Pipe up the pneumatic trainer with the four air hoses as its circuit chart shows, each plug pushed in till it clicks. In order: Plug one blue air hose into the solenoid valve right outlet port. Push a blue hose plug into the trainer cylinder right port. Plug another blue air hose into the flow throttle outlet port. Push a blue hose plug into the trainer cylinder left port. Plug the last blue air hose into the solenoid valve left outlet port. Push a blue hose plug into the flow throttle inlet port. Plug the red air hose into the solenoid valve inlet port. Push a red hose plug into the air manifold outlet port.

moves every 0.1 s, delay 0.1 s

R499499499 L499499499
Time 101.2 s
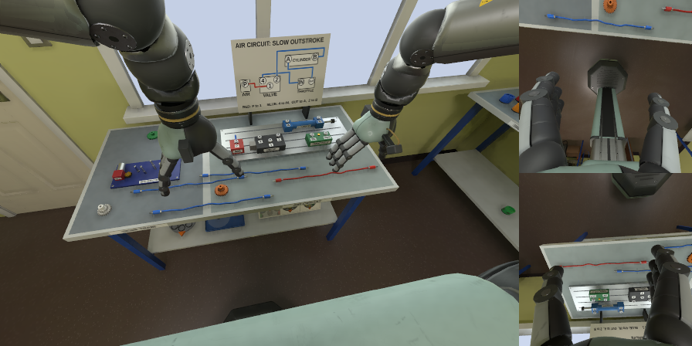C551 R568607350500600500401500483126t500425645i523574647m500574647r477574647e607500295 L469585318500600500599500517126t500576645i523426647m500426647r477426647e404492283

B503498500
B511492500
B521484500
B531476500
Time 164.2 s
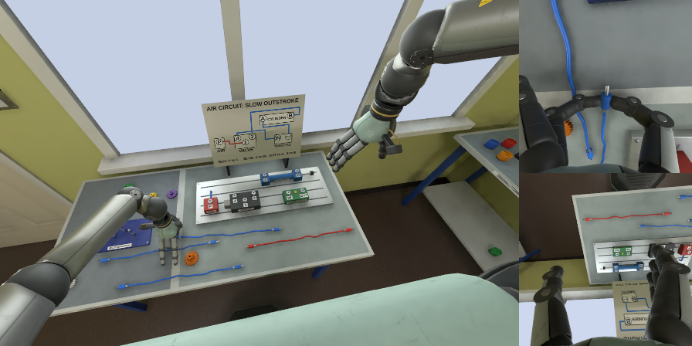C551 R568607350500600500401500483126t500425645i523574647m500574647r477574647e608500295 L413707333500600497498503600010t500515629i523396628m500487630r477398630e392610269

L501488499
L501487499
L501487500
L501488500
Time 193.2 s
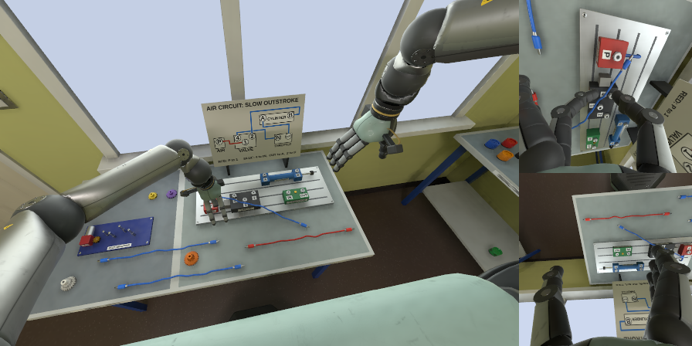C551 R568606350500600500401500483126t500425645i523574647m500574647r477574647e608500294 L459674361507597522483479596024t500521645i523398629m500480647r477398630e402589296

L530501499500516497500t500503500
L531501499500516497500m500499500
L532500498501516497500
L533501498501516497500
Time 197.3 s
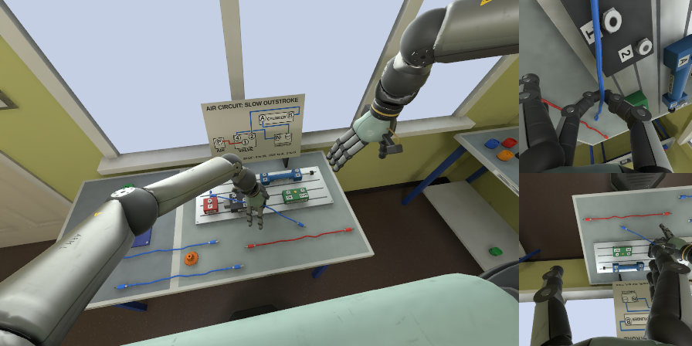C551 R568606350500600500401500483126t500425645i523574647m500574647r477574647e607500294 L503688361528595515534476591000t500503645i523408637m500493648r477408638e431593302

L499478499501498499500i500507504r500507504
L499479499i500507504r500507504
L498482499501499499500i500507504r500507504
L499485499i500507503r500506503
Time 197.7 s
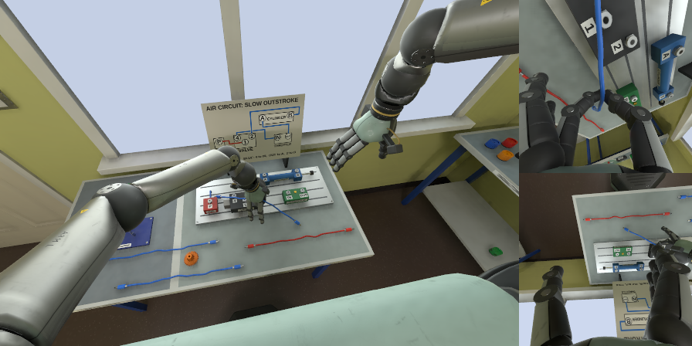C551 R568606350500600500401500483126t500425645i523574647m500574647r477574647e607500294 L502679361529594517532474591000t500503645i523416642m500493648r477417643e426591303

L498491499500499500500i500505502
L499496499i500503501r500503501
hold
hold
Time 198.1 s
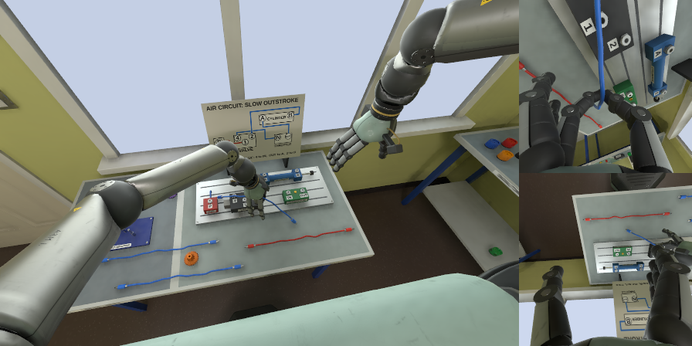C551 R568606350500600500401500483126t500425645i523574647m500574647r477574647e607500294 L502677361529594517531474592000t500503645i523422645m500493648r477422645e426590303

L499498499
L498493499
L497486500501498499500
L495479502502497499500
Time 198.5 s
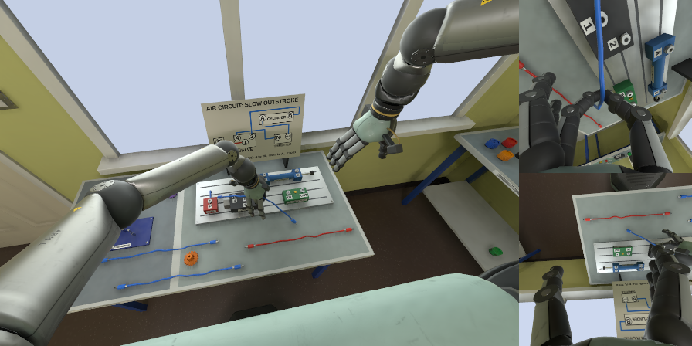C551 R568606350500600500401500483126t500425645i523574647m500574647r477574647e607500294 L502675362529594517530474592000t500503645i523422645m500493648r477423645e424590303

L495474503502496499500
L496472504502496499500
L497473503502496498500
L496472504503496498500
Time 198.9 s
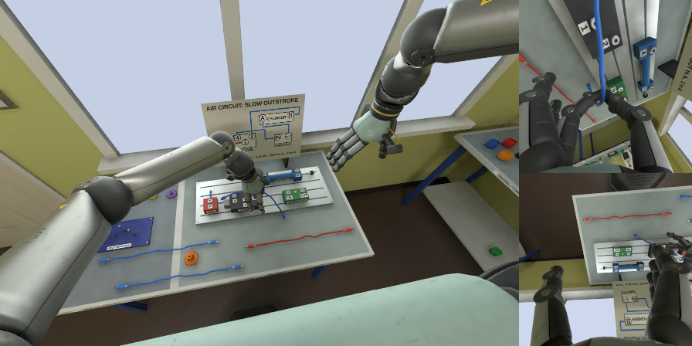C551 R568606350500600500401500483126t500425645i523574647m500574647r477574647e607500294 L501664364529593522524470592000t500503645i523422645m500493648r477423645e420586304

L495472505503495498500
L497472505502495498500
L497474505502495499500
L497473507503495499500
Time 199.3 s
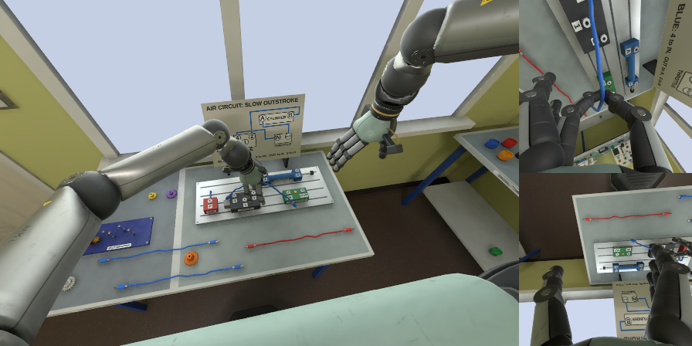C551 R568606350500600500401500483126t500425645i523574647m500574647r477574647e607500294 L499653366530591528517466593000t500503645i523422645m500493648r477423645e416582305

L497474507503495498500
L498474507503494497500
L498474508504493497500
L500474509505492498500
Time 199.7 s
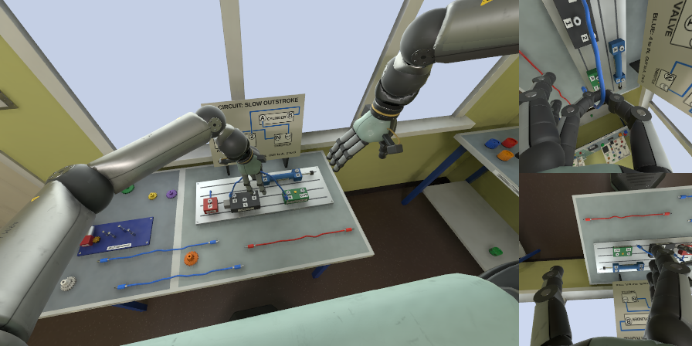C551 R568606350500600500401500483126t500425645i523574647m500574647r477574647e607500294 L499642370530589534508462592000t500503645i523422645m500493648r477423645e414579306

L503474510505491497500
L507477511505490497500
L508480511505490497500
L508485511505490497500
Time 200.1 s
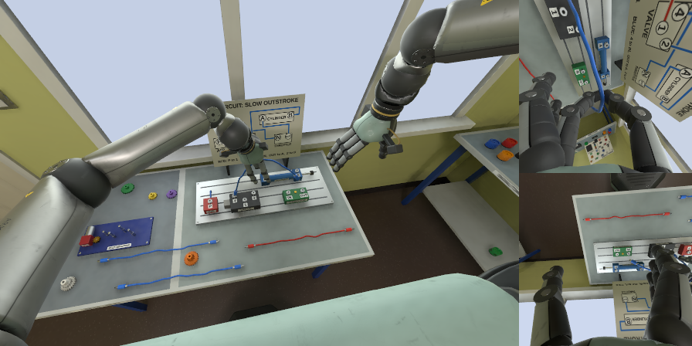C551 R568606350500600500401500483126t500425645i523574647m500574647r477574647e608500294 L501632376528585545493455589000t500503645i523422645m500493648r477423645e417576307

L507490511506490496500
L507495511506491496500
L507498510505491497500
L507499510505490497500
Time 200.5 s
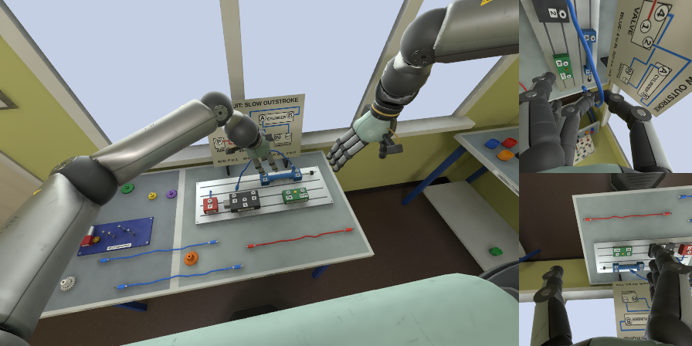C551 R568606350500600500401500483126t500425645i523574647m500574647r477574647e607500294 L504628381526580555479449583000t500503645i523422645m500493648r477423645e420577308

L508499510506490497500
L510499509506491497500
L509499508505491497500
L507499506504492497500
